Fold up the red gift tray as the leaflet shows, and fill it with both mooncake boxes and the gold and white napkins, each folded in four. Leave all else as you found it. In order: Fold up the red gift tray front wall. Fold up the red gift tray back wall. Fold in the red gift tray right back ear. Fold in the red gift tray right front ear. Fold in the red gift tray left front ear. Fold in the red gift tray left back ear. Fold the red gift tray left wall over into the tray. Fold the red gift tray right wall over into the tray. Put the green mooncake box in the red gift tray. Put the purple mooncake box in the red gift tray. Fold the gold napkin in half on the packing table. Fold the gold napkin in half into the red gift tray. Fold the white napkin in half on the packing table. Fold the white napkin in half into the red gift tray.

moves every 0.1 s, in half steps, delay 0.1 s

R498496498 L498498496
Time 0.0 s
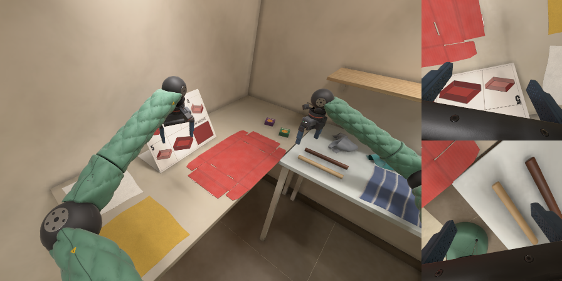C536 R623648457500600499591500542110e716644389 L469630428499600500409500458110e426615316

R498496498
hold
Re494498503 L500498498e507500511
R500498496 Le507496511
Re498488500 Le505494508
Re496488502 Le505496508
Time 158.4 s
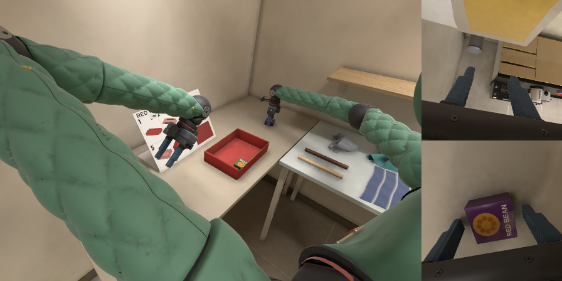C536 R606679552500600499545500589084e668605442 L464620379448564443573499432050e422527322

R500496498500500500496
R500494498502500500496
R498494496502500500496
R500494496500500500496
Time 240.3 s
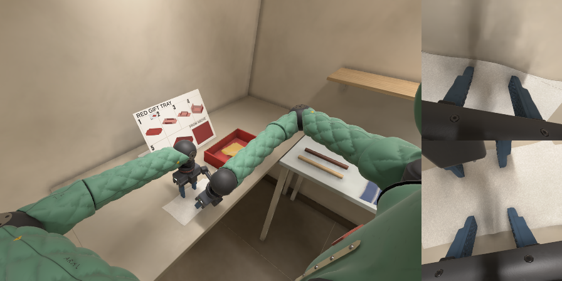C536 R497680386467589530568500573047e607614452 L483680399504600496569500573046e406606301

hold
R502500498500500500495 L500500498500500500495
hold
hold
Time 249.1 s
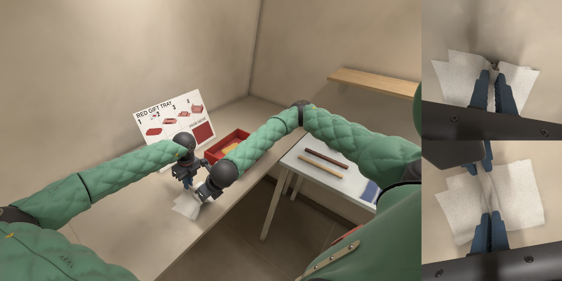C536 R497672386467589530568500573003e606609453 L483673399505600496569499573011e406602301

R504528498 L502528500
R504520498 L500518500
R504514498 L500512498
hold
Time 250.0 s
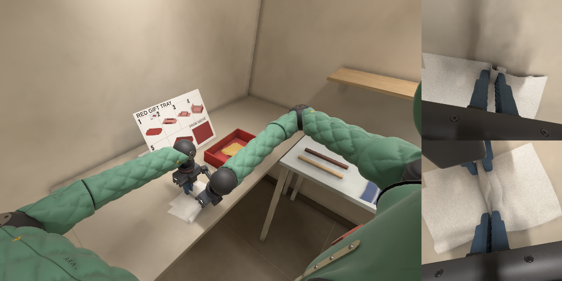C536 R497680386467589531568500573003e607613453 L483680399505600496569499573011e406606301

L500502500500500502508
hold
R500500498 L502500498
hold
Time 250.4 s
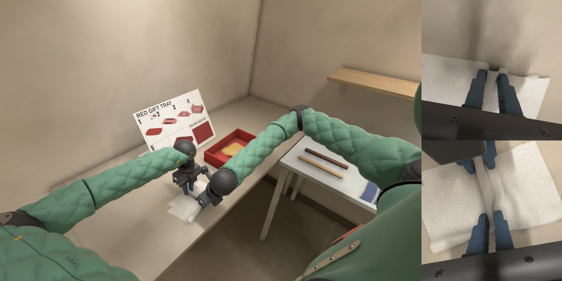C536 R497680386467589531568500573010e607614452 L483680400505600496569500573019e407606301

hold
R502500498500500500507 L502500498500500500508
hold
R500500500
hold
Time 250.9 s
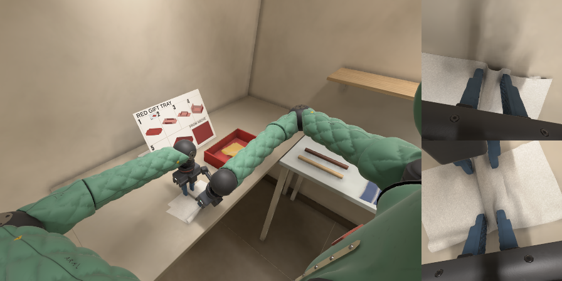C536 R497680386467589531568500573017e607614452 L483680400505600496569499573027e407606301

R500500500500500500507 L502500498500500500508
hold
R502500498500500500507 L504500500500500500509
hold
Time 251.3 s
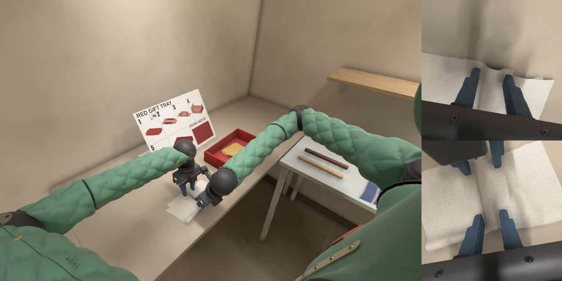C536 R497680386467589531568500574024e607614452 L483680400505600496569499573035e406606301

R500500498500500500508 L504500500500500500508
hold
R500500498500500500507 L504500498500500500508
hold
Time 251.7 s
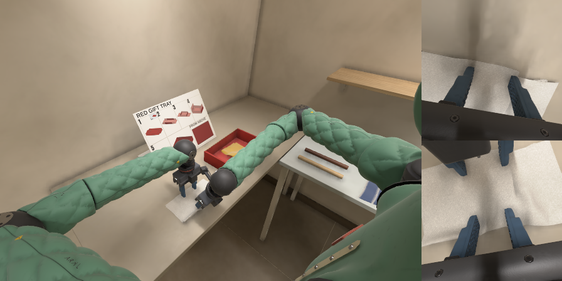C536 R497680386467589530568500574039e606614452 L483680400505600497569499573052e407606301

R502500500500500500507 L504500500500500500508
hold
R500500498500500500508 L504500498500500500509
R500500498 L504500498
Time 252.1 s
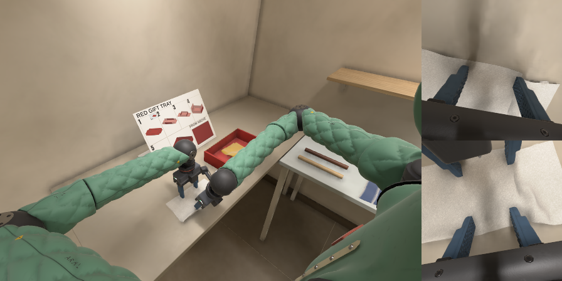C536 R497680386467589530568500574053e607614452 L483680400505600497568499573067e407606301

R500500498500500500507 L504500498500500500508
hold
R500500498500500500507 L504500498500500500508
hold
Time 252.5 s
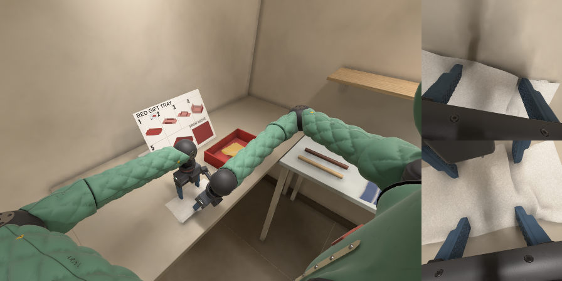C536 R497680386467589530568500574067e607614452 L483680400505600497568499573084e407606302

hold
hold
R502496500 L504496500
R502478498 L502478500
R502460498 L502460498
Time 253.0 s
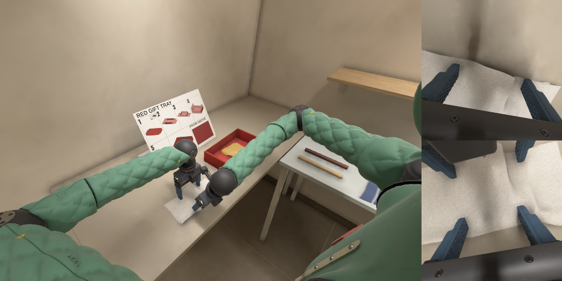C536 R497680386467589530568500574074e607614452 L484680401505600496568500573092e407606302

R500464498e498478504 L502464496500500500500
hold
hold
hold
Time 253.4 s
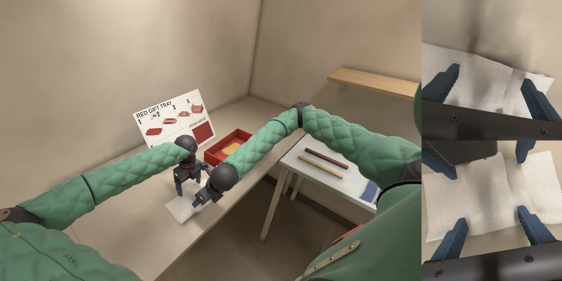C536 R497675386467589530568500574074e606610453 L484675400505600496568499573092e407604302

hold
hold
R521496516500500500504 L519496514500500500493
R537498533500500500506 L534496527500500500488
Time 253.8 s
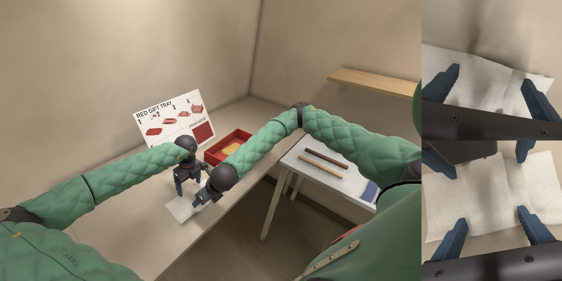C536 R497675386467589530568500574074e606610453 L484675400505600496568499573092e407604302

R543502542 L542500532
R533508533 L532506525e521506540
R519516518 L517516513
R506520504 L504522504
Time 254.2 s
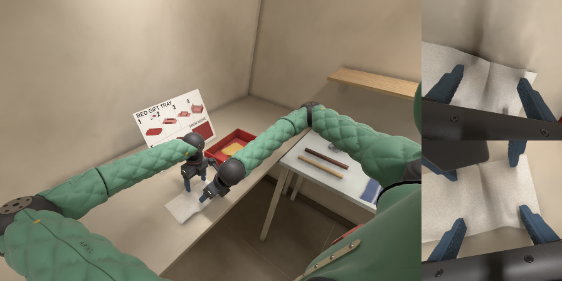C536 R504676393467589530568500574080e618610454 L491676406505600496568500573080e410604309

R500520498e498508498 L500522496
R498514498502500500507 L500514496500500500507
R502506502 L504506500
R506500502500500500514 L506500502500500500513
